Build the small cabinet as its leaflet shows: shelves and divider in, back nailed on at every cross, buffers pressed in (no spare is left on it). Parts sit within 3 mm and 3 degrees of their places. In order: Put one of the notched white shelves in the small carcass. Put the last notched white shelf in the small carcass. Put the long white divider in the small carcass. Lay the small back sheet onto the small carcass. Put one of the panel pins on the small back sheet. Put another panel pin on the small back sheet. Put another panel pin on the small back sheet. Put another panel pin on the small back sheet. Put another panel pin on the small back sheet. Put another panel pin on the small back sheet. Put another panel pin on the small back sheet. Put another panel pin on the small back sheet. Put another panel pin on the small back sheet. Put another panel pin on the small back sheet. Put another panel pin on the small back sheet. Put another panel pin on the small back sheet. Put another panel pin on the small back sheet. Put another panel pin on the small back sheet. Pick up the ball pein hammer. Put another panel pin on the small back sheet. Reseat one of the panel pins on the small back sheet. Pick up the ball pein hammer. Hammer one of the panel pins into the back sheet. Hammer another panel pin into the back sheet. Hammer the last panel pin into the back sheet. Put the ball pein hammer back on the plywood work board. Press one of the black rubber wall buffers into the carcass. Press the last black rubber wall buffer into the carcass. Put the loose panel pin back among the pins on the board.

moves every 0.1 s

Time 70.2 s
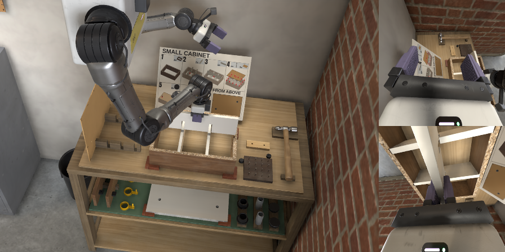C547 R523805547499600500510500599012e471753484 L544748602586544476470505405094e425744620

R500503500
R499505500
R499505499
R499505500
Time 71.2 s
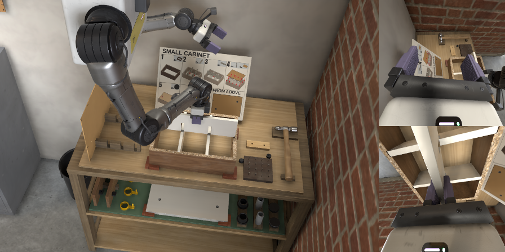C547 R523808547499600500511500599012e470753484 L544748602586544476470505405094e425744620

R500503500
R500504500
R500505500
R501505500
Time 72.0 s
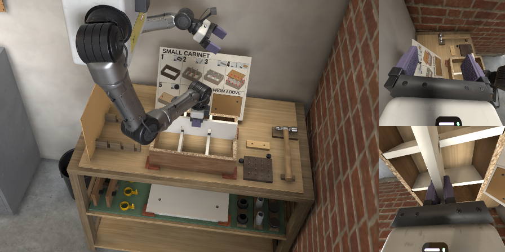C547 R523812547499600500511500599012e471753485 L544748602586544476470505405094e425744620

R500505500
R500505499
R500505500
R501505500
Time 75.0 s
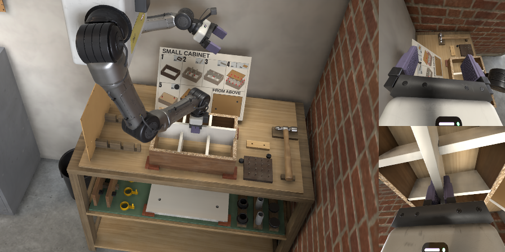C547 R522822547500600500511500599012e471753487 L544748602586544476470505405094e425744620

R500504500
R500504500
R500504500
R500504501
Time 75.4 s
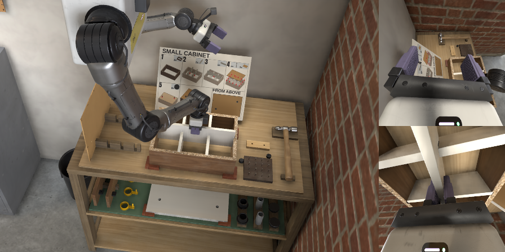C547 R522824547500600500511500599012e471753488 L544748602586544476470505405094e425744620

R501504501
R500504500
R500504500
R500504500
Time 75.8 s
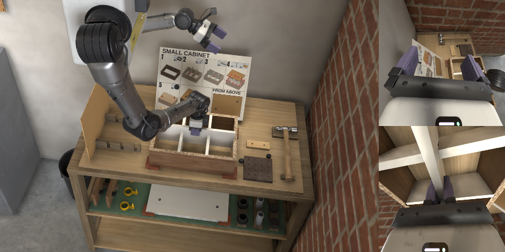C547 R522826547500600500511500599012e471752489 L544748602586544476470505405094e425744620

R500504500
R500504500
R500504500
R500504500
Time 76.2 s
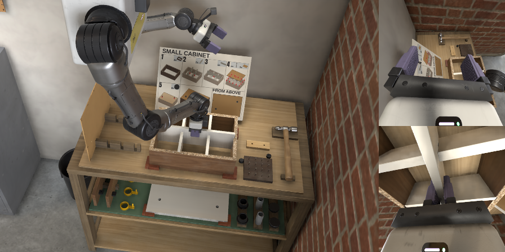C547 R522828547500600500511500599012e472752489 L544748602586544476470505405094e425744620

R500504500
R500504500
R501504500
R501504500
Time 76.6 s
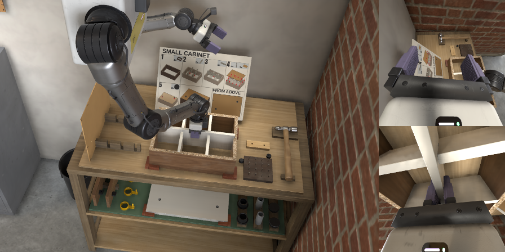C547 R522830547500600500511500599012e472752490 L544748602586544476470506405094e425744620

R501504500
R500504500
R500504500
R500504500500500500500
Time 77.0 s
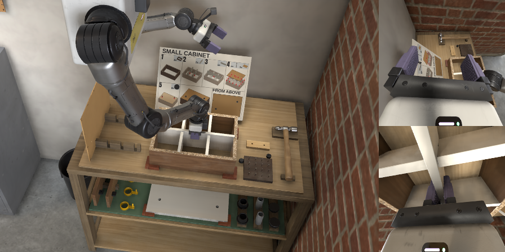C547 R522832547500600500511500599012e473752491 L544748602586544476470506405094e425744620

R501504500
R501504500
R500503500
R500503500
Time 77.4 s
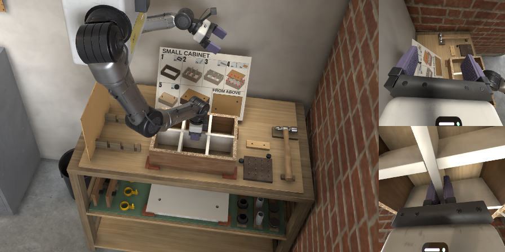C547 R523833547499600500511500599012e473751492 L544748602586544476470505405094e425744620

R500504500e506498499
hold
R500499500e497501501
hold
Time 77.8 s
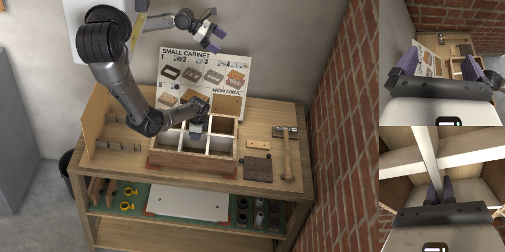C547 R523833547499600500511500599012e474751492 L544748602586544476470505405094e425744620

hold
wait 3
R500500500500500500514
R500500500500500500503
R500500500500500500518
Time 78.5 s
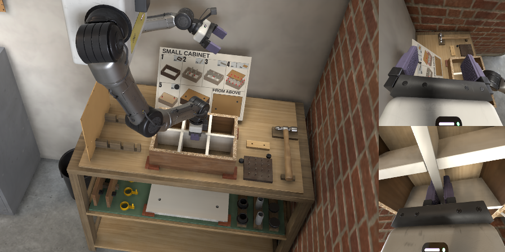C547 R523833547499600500511500599012e473751492 L545748602586544476470505405094e425744620

hold
hold
R500500500
hold
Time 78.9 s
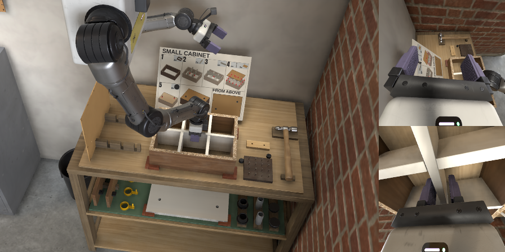C547 R523833547499600500511500599030e473751492 L545748602586544476470505405094e425744620

hold
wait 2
R500490500
R499479500
R497468500500498500500
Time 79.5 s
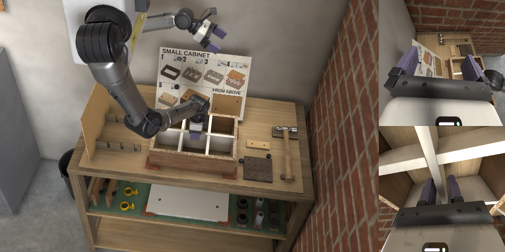C547 R523829547500600500511500599030e472752490 L545748602586544476470505405094e425744620

R492463501500496500500
R482463504500491500500
R472466505500486500504
R467468506499482501500
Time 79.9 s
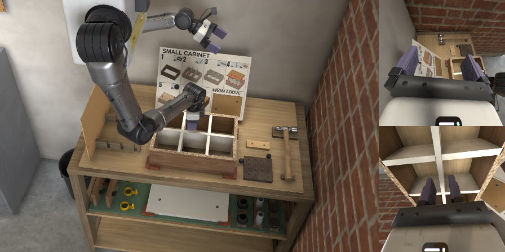C547 R516814549500600500499500600030e466754484 L545748602586544475470505405094e425744620

R466469507499482501500e490503487
R467472507500482500500
R466477506500482500500
R465482506500482501500
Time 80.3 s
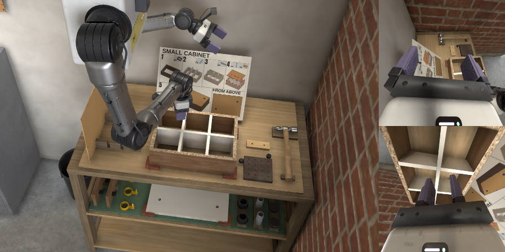C547 R503803551500600500474500597034e462755480 L545748602586544475470505405094e425744620

R465485507500482501500
R465487506500483500500
R465488505499483500503
R465488506499482501500
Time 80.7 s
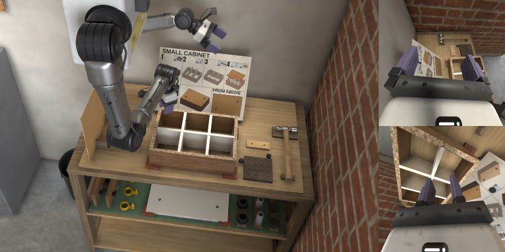C547 R488797554500600499451500587034e458756478 L544748602586544475470505405094e425744620

R466488507500482501500
R466487506500483500500e497501498
R465487505500483500495
R466487506500483500500
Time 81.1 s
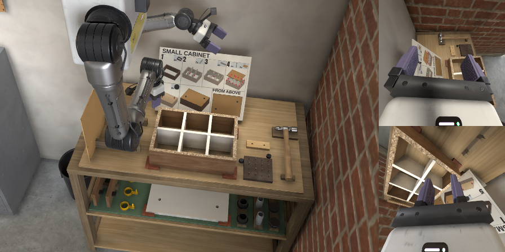C547 R474792557500600499431501572037e457756477 L544748602586544476470505405094e425744620

R466487506500483501496
R466487506500483501500
R467487506500483500500
R467487506500482500500
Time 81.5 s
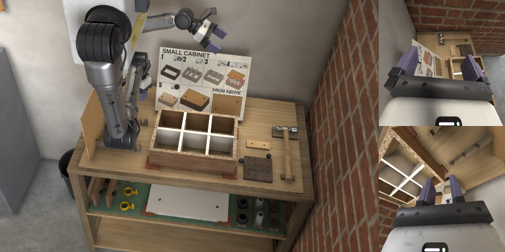C547 R460786559500600499416501554033e454756479 L545748602586544476470505405094e425744620

R466487507500482500500
R466487506500483501500e498499510
R465487506500483501500
R466487506500482500500
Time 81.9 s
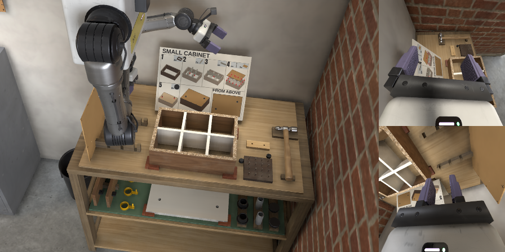C547 R446781562500600499405500531033e453756483 L545748602586544476470506405094e425744620

R465489507500483500500
R463492506499487500500
R460496505499491500500
R457500505
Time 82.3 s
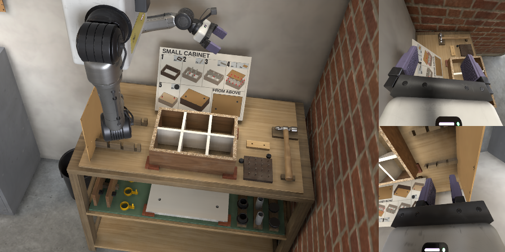C547 R431778565501600499401501512033e449756488 L545748602586544476470506405094e425744620

R457504505500499501504
R464504504e481498506
R474503502
R488501501
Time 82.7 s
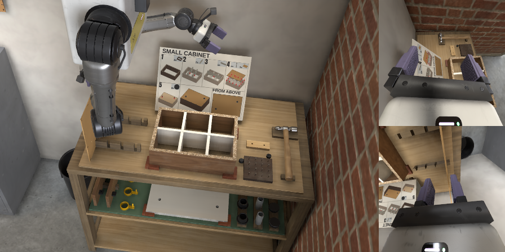C547 R417779566500600499401500511037e441755491 L544748602586544476470505405094e425744620

R496500500501500500497
R500500500
hold
hold
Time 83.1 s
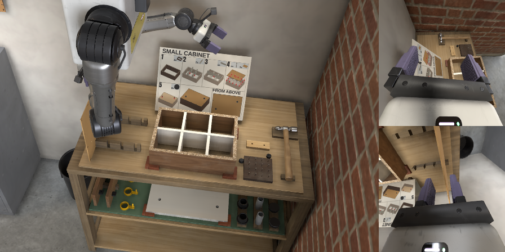C547 R415779566500600499401500511034e440755491 L545748602586544476470505405094e425744620

R500500500
hold
hold
R499505500499500500496
R498510500499500500492
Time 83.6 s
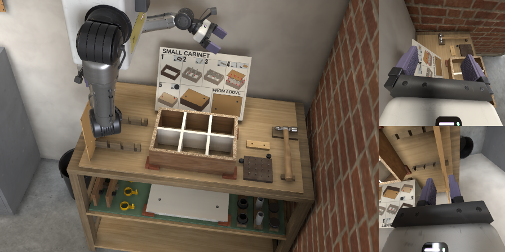C547 R415780566500600499401500511026e440755491 L545748602586544476470505405094e425744620

R497516501
R498520501500500499496
R499522500
R499521500500500500496
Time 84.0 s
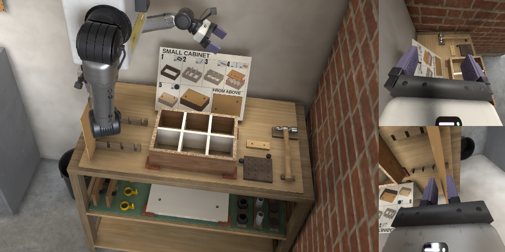C547 R414788567501600498401501511018e439755490 L545748602586544476470506405094e425744620

R500517500
R500512500
R500506499
hold
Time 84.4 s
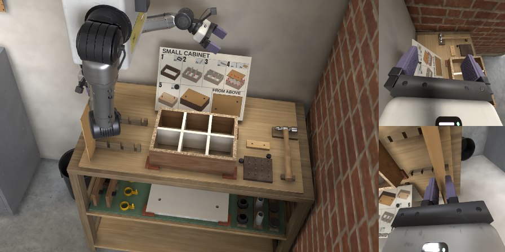C547 R414793567501600498401501511018e439755489 L545748602586544476470505405094e425744620

R500500500
hold
R500500500500500500494
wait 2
R500500500500500500504
hold
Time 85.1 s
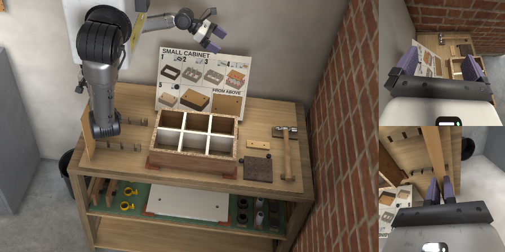C547 R414793567501600498401501511012e439755489 L545748602586544476470505405094e425744620

hold
R500500500500500500496
hold
R500500500500500500495
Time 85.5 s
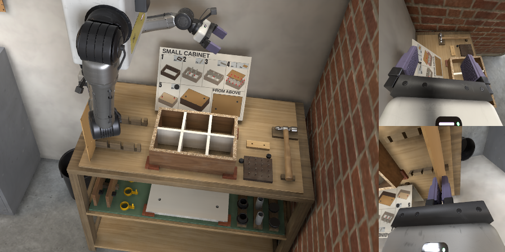C547 R414793567501600498401501511003e439755489 L545748602586544476470505405094e425744620

hold
hold
hold
R500491501
R500480501
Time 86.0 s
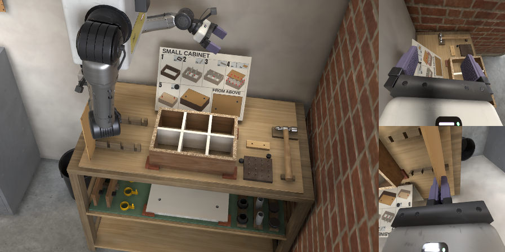C547 R414792566501600498401501511003e439755489 L545748602586544476470505405094e425744620

R500469500e501499505
R500463496
R499465487501499499500
R497472479501498498500
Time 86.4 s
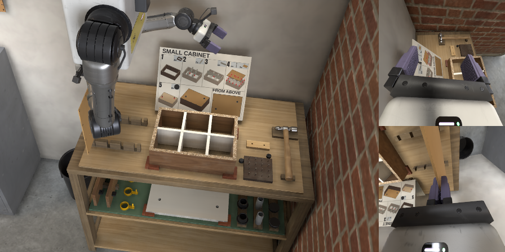C547 R414777563502600499401502510003e439755490 L545748602586544476470506405094e425744620

R498484478503496495500
R500492485506493493500
R501497489508491491500
R500498488508491491500e510502486
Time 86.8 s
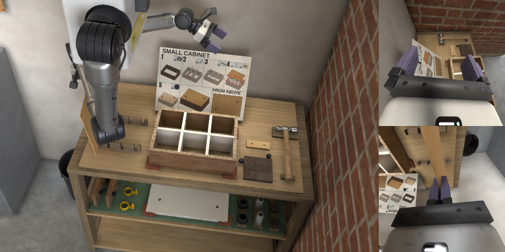C547 R413774557512599509401512501003e443756485 L545748602586544476470506405094e425744620

R500497488508491491500e502502482
R500497488507491491500e498501480
R500496489507491490500e497501479
R500496489508491490500e497500478
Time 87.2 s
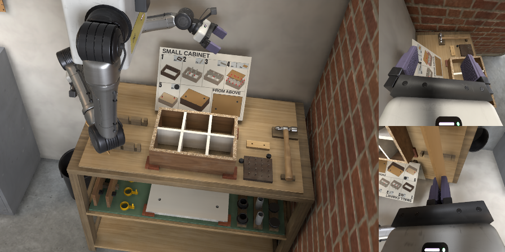C547 R413772552524595521404526490003e443756477 L545748602586544476470506405094e425744620

R500496488508491490500e498500476
R500497488508491490500e498499475
R499497489508491491500e498499475
R499496489508491491500e498498474
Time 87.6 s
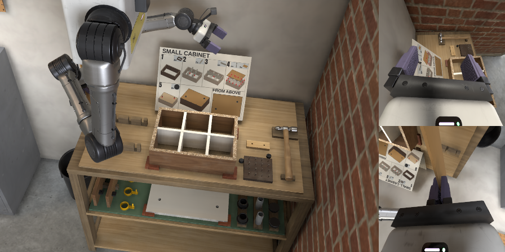C547 R413771548531589534409539483003e442756467 L545748602586544475470505405094e425744620

R500496488508491490500e498497473
R499495488508491490500e498496472
R499496488508491490500e498495472
R499496488508491490500e499494472
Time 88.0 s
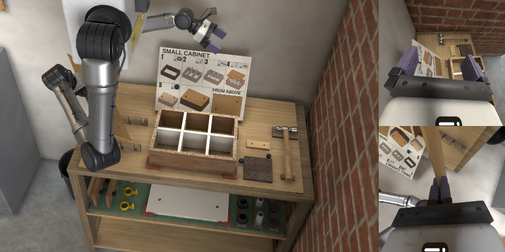C547 R413769543538578550420555476003e442755456 L544748602586544475470505405094e425744620

R500496488508491490500e500493471
R500495488508491491500e499491471
R499495488508491491500e499490471
R500496488508491490500e501490471
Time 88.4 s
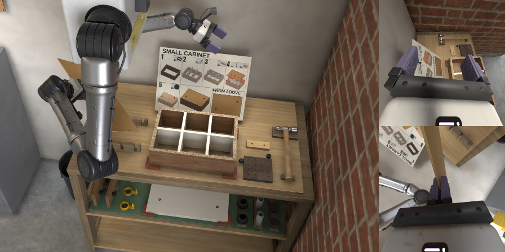C547 R412768538540566563432568473003e442751444 L545748602586544475470505405094e425744620

R509498488508492490500e507488469
R519500487508492490500e514486466
R527501486508491490500e517482462
R529503485509491490500e514479461
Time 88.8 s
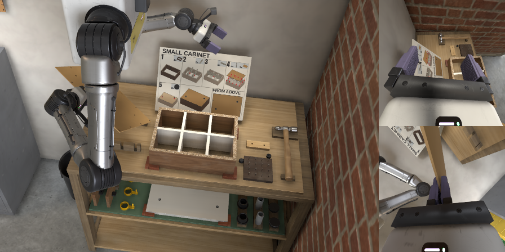C547 R420768532539553575445579473003e446746430 L545748602586544475470505405094e425744620

R529503485509491490500e511476461
R529503485508492490500e508475464
R529502485508492490500e506475467
R529503485508492490500e505476470
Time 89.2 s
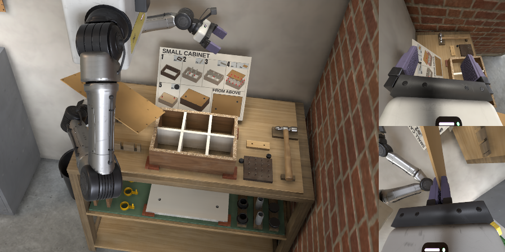C547 R432769526535538586460589477003e450736415 L545748602586544475470505405094e425744620

R530503484508491490500e505477474
R530502485508491490500
R529502485508492490500
R530503486509492490500
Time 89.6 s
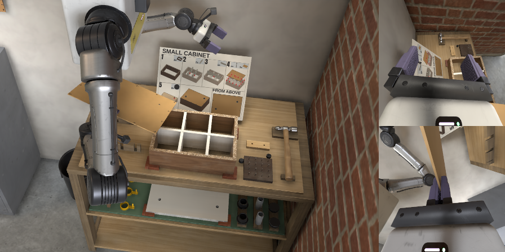C547 R444771520528524593476596483003e456727407 L545748602586544476470506405094e425744620

R532506488508493491500e526488494
R534509491506495493500
R535513495504497495500
R537515498504497496500
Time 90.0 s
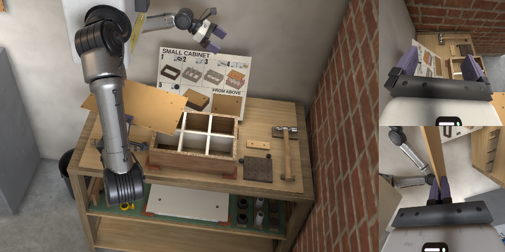C547 R458775516523514596486598489003e467724406 L544748602586544476470506405094e425744620

R538515499503497497500e528499509
R538515498503497497500e521498507
R538515498503498497500
R538515498503498497500
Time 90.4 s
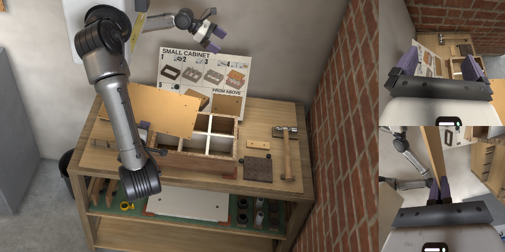C547 R473781515519510598490599492003e478723409 L544748602586544476470505405094e425744620

R538515499503498497500
R538516498503497497500
R538517498503497497500
R538516498503497497500
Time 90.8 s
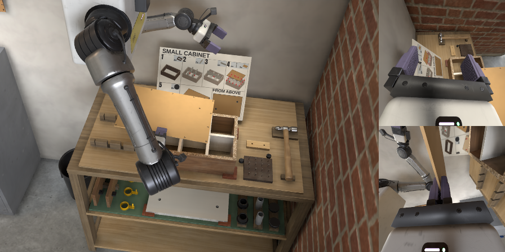C547 R489788514515505599494600495003e489723416 L545748602586544476470506405094e425744620

R538516498503498497500
R538516498503498496500
R538517499503498497500
R536518501502498498500
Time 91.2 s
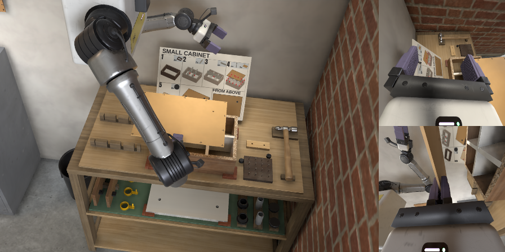C547 R503794513513502599499600499003e498724424 L545748602586544476470506405094e425744620

R535521502
R533522503
R526518503
R518512503
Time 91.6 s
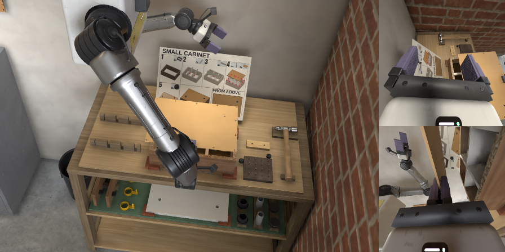C547 R517803514511501599499600499003e502728435 L545748602586544476470506405094e425744620

R509506501
hold
R500500500
hold
hold
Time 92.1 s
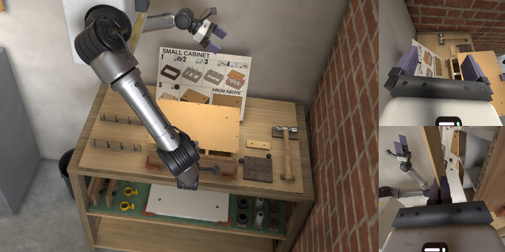C547 R518804514512501599499600499003e502729437 L544748602586544476470505405094e425744620

R500502500 L500502500
R500508500e499510500 L500509500e500509500
R500517500e499518499 L500517500e500518500
R500523500502500500500e499525501 L500524500e500524500
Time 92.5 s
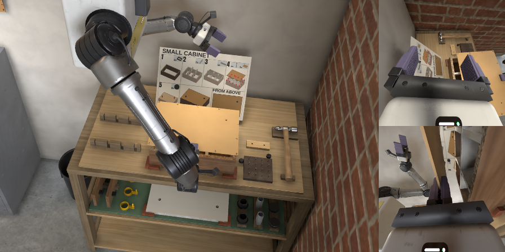C547 R518810514512501599499600499003e502733437 L544753602586544476470505405094e425747620

R500525500e499526503 L500526500e499523499
R500526500e499525503 L500526500e499523499
R500522500e500522499 L500522500e500523500
R500514500e502516494 L500514500e501520501
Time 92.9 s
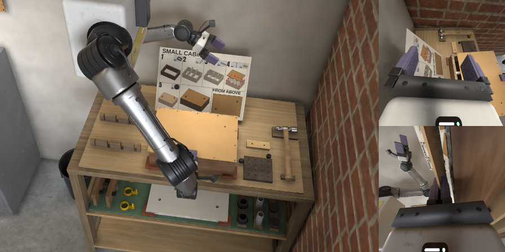C547 R518819514512501599499600500003e502743438 L544762602586544475470505405094e425756620

hold
hold
hold
hold
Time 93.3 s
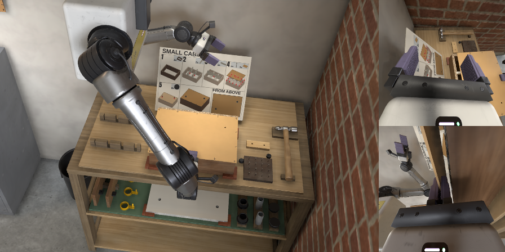C547 R518820514512501599499600499003e502745437 L544763602586544476470506405094e425759620

L500501500
hold
R500501500
R500502500
R500503499501500499500
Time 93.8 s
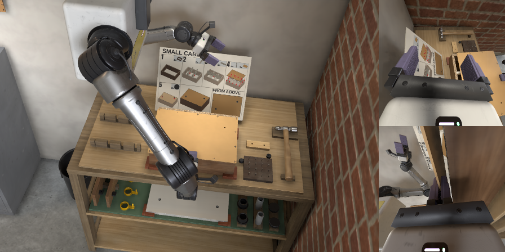C547 R518820514512500599499600500003e502745437 L544764602586544476470505405094e425759620

R500503499
R500504499
R500504500
R500505500
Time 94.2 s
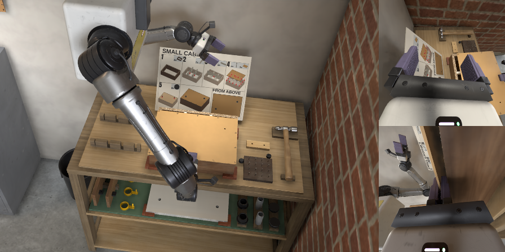C547 R518822514512500599500600500003e501746439 L544764602586544476470505405094e425759620

R500505500
R500504501
R500503501
R500503500
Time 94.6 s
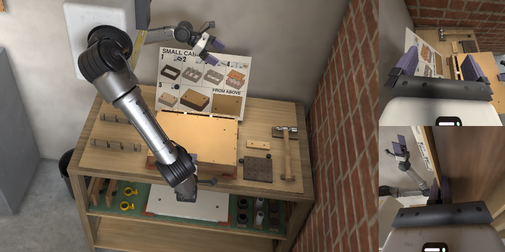C547 R518824514512500599500600500003e501748440 L544764602586544476470505405094e425759620

hold
R500501500
hold
hold
R500500500
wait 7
R500500500500500500514
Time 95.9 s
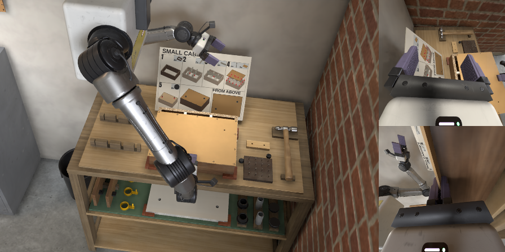C547 R518825514512500599500600500003e500748441 L544764602586544476470505405094e425759620

R500500500500500500504
R500500500499500500505
hold
R500499499
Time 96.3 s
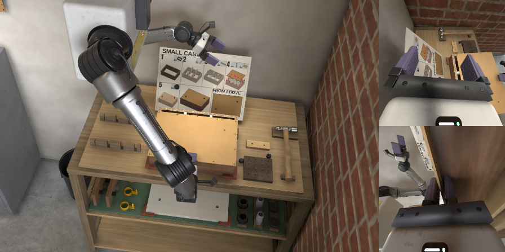C547 R518825514512501599500600499011e501748440 L545764602586544476470505405094e425759620

hold
R500500500500500500503
hold
R500500500500500500503
